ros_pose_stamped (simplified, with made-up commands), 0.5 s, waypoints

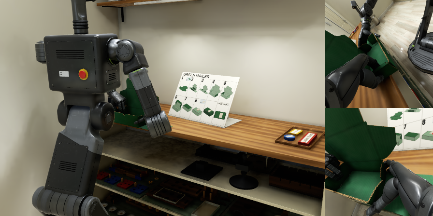R 386 -91 851, 24 77 -59, 96 -29 0, 96, tips 14 -28 114, 21 123 113, 4 122 115, -13 117 115, -28 114 95. L 435 102 864, 8 -5 -100, 29 96 -3, 3, tips 16 -38 123, 23 -56 124, 7 -56 123, -10 -42 56, -22 -41 51. Base. Camera -1172 -860 1367, 89 37 -25, 38 -93 -3
right_pose: {position: {x: 0.3863, y: -0.0912, z: 0.8511}, orientation: {x: -0.717, y: -0.531, z: -0.363, w: 0.269}}
right_gripper: {position: 0.0960}
right_thumb: {thumb_x: 0.0142, thumb_y: -0.0280, thumb_z: 0.1135}
right_index: {index_x: 0.0208, index_y: 0.1228, index_z: 0.1128}
right_middle: {middle_x: 0.0042, middle_y: 0.1222, middle_z: 0.1155}
right_ring: {ring_x: -0.0126, ring_y: 0.1171, ring_z: 0.1151}
right_little: {little_x: -0.0278, little_y: 0.1140, little_z: 0.0951}
left_pose: {position: {x: 0.4347, y: 0.1016, z: 0.8642}, orientation: {x: 0.144, y: 0.989, z: -0.019, w: 0.041}}
left_gripper: {position: 0.0034}
left_thumb: {thumb_x: 0.0156, thumb_y: -0.0377, thumb_z: 0.1226}
left_index: {index_x: 0.0226, index_y: -0.0562, index_z: 0.1239}
left_middle: {middle_x: 0.0068, middle_y: -0.0560, middle_z: 0.1232}
left_ring: {ring_x: -0.0103, ring_y: -0.0422, ring_z: 0.0561}
left_little: {little_x: -0.0216, little_y: -0.0414, little_z: 0.0509}
base: {forward: 0.0000, left: 0.0000, turn_left: 0.000}

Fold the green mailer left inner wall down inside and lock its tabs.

right_pose: {position: {x: 0.3862, y: -0.0912, z: 0.8518}, orientation: {x: -0.717, y: -0.531, z: -0.363, w: 0.269}}
right_thumb: {thumb_x: 0.0151, thumb_y: -0.0280, thumb_z: 0.1135}
right_index: {index_x: 0.0206, index_y: 0.1220, index_z: 0.1139}
right_middle: {middle_x: 0.0042, middle_y: 0.1223, middle_z: 0.1155}
right_ring: {ring_x: -0.0127, ring_y: 0.1169, ring_z: 0.1152}
right_little: {little_x: -0.0278, little_y: 0.1145, little_z: 0.0946}
left_pose: {position: {x: 0.4317, y: 0.1046, z: 0.8456}, orientation: {x: 0.140, y: 0.988, z: -0.058, w: 0.037}}
left_gripper: {position: 0.0000}
left_thumb: {thumb_x: 0.0171, thumb_y: -0.0497, thumb_z: 0.1182}
left_index: {index_x: 0.0220, index_y: -0.0526, index_z: 0.1226}
left_middle: {middle_x: 0.0062, middle_y: -0.0515, middle_z: 0.1212}
left_ring: {ring_x: -0.0105, ring_y: -0.0424, ring_z: 0.0560}
left_little: {little_x: -0.0210, little_y: -0.0407, little_z: 0.0514}
base: {forward: 0.0000, left: 0.0001, turn_left: 0.000}
